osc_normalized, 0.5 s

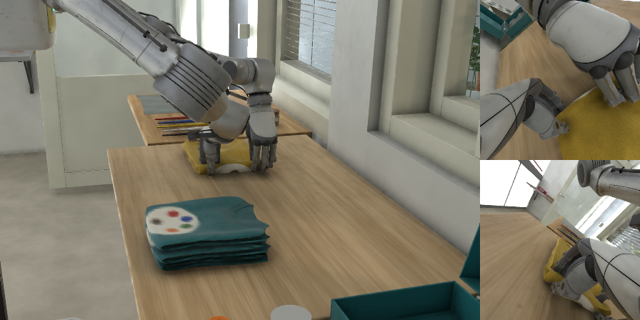R 477 12 21, 0 27 -96, 1 96 27, 17, tips 16 33 134, 25 66 136, 7 66 136, -11 65 131. L 602 9 20, 0 27 -96, 1 96 27, 18, tips 16 -33 135, 25 -68 135, 6 -66 136, -11 -65 131. Base. Camera 162 -1369 532, 26 91 -33, 96 -27 1

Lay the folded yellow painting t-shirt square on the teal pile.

[0.005, 0.017, -0.006, 0.042, -0.006, -0.002, 1.00, 0.003, 0.037, 0.003, 0.000, -0.044, 0.004, 0.001, -0.038, 0.003, 0.000, -0.052, 0.002, 0.003, 0.020, -0.002, 0.039, -0.002, -0.002, 1.00, 0.006, -0.046, 0.000, 0.002, 0.044, 0.004, 0.001, 0.049, -0.001, 0.000, 0.048, 0.001, 0.000, 0.000, 0.000]
